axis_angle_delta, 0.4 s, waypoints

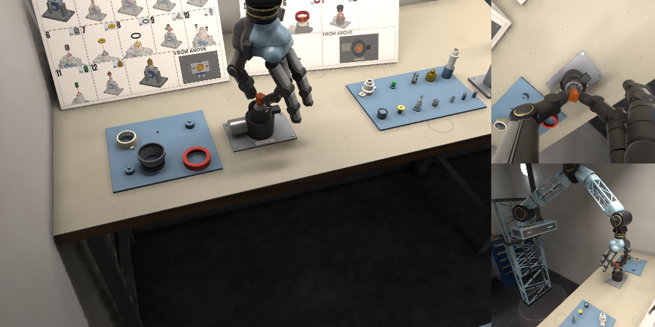R 796 148 112, 0 0 -100, -71 -71 0, 18, tips 0 -21 175, 30 97 176, 0 20 177, -30 96 176. Base. Camera 87 403 693, 66 -20 -73, -30 -95 0

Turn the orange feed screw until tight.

position: 0.4 3.5 2.7; rotation: -0.27 -0.27 0.93 13.5; gripper: 4.9; thumb: 0.0 -1.6 0.1; index: 0.0 1.8 -1.1; middle: 0.0 1.7 0.1; ring: 0.0 2.2 -1.3
base: 0.0 0.0 0.0
